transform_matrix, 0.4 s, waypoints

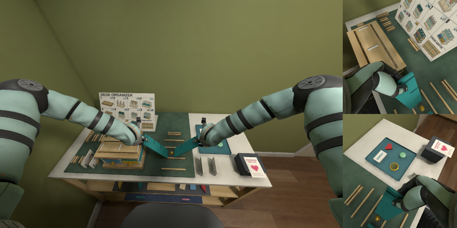R 445 -117 991, 36 62 -70, 6 -76 -64, 1, tips 12 32 104, 17 45 105, 3 46 106. L 444 156 991, 40 -60 -69, -7 -77 63, 1, tips 13 -32 104, 17 -46 105, 3 -46 104. Base. Camera 82 3 1543, 73 3 -68, 4 -100 0
right matrix: 0.930 0.064 0.362 0.445 -0.188 -0.763 0.618 -0.117 0.316 -0.643 -0.698 0.991; gripper: 0.001; thumb: 0.012 0.032 0.104; index: 0.017 0.045 0.105; middle: 0.003 0.046 0.106
left matrix: 0.912 -0.069 0.404 0.444 0.207 -0.773 -0.599 0.156 0.353 0.630 -0.691 0.991; gripper: 0.001; thumb: 0.013 -0.032 0.104; index: 0.017 -0.046 0.105; middle: 0.003 -0.046 0.104
base: 0.000 0.000 0.000

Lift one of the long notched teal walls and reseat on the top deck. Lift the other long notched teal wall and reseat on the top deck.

right matrix: 0.936 0.064 0.345 0.401 -0.147 -0.821 0.551 -0.129 0.319 -0.567 -0.760 1.137; gripper: 0.000; thumb: 0.014 0.046 0.098; index: 0.017 0.038 0.102; middle: 0.003 0.040 0.103
left matrix: 0.902 -0.083 0.423 0.397 0.174 -0.828 -0.534 0.144 0.395 0.555 -0.732 1.137; gripper: 0.000; thumb: 0.014 -0.047 0.098; index: 0.017 -0.037 0.102; middle: 0.004 -0.041 0.102
